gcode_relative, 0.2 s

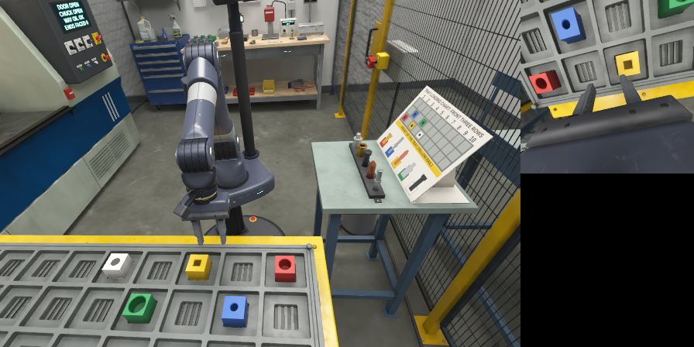R 505 -193 162, 20 -10 -97, -44 -90 0, 47. Base. Camera 945 -230 678, -73 31 -61, 44 89 -8

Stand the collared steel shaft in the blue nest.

G91 G1 X-1.3 Y45.7 Z2.7 A0.3 B-0.8 C6.5 S43.9
